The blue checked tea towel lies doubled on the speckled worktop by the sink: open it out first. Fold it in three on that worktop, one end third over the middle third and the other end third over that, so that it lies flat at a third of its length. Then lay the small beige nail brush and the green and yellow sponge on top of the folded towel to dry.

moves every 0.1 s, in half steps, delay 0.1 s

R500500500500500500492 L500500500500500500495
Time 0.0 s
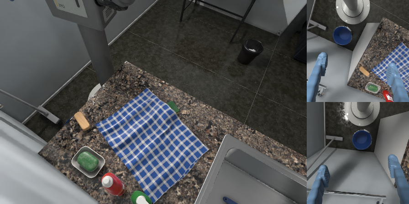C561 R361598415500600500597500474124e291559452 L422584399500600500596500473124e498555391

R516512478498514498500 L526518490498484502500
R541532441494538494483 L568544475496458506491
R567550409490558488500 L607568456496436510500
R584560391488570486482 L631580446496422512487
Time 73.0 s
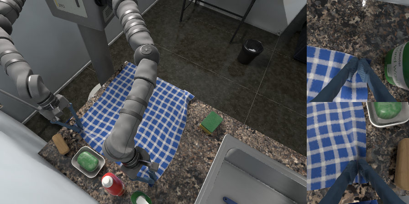C561 R427688320542587474447500415003e347622402 L509689269544585470444500417000e499623368

L502506500
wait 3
L504506500
hold
hold
L502494500
L502482500500500498540
L504470504500500498540e508476502
L504464506500500500540e512468504
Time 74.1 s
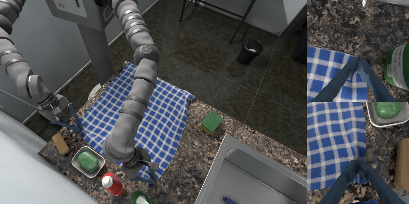C561 R427688320542587474447500415003e347622402 L509688268544585471444500417000e500622368

L504472506500500500540
L502486504500498500524
hold
hold
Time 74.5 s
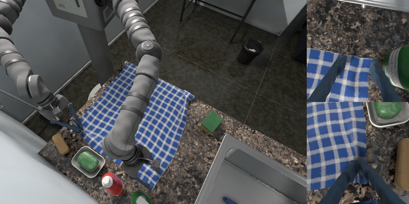C561 R427688320542587474447500415003e347622402 L510683269544585470444500417055e501618368

hold
hold
hold
L500508496502500500504
L498518492504500498500
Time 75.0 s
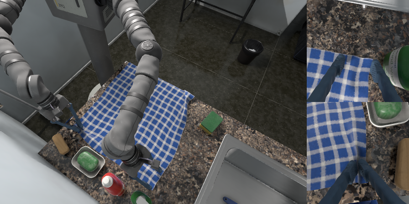C561 R426688320542587474447500415003e347622403 L510683269545585471445500417056e501618368

L498524492
L498524494
L500520496
L500516498500502500488
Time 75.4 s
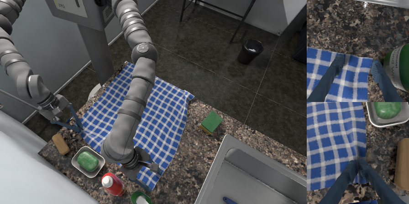C561 R426688320542587474447500415003e347622402 L509687268545585472445502417060e497620367

L500510498
L502506500500500500478
L504504504
L504504508500500500490
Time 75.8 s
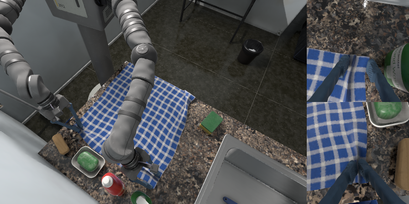C561 R427688320542587474447500415003e347622402 L509688268545585472444502417038e497621367

L508504512502500500500
L508504512502500500490
L508504512
L506504512502500498491
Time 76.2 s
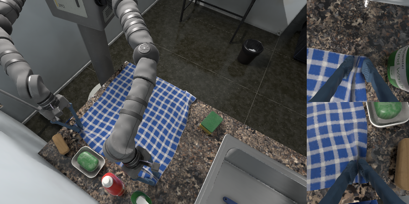C561 R426688320542587474447500415003e347622403 L510688270545585473445503417018e499621367

L508504514
L510504514502500498495
L510504514502500500495
L508504514
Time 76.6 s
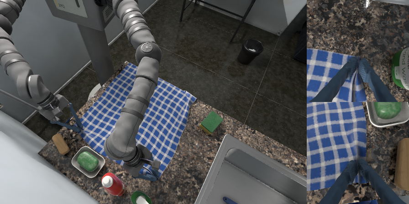C561 R426688320543587474447500415003e347622403 L512689272546585473444504417003e501620368

L508504512500500500500
L510506512
hold
L504504506
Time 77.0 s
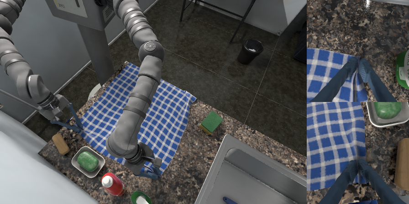C561 R426688320543587474447500415003e347622403 L513689273546585473444504417003e504620370

hold
hold
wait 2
R500462498498500500500 L502468498498500500500
R500422496498500498500 L502430496496500496500
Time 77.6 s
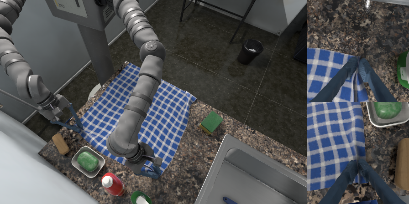C561 R426688320542587474447500415003e347622402 L513689274546585473444504417003e505620370

R502388494494500494500 L500392490492500492500
R504376496494500490500 L496376488490502488500e506434502
R506372496492500486500 L494372482488502486500e498428500
R506372498492500486500 L494370480488502486500e488422500
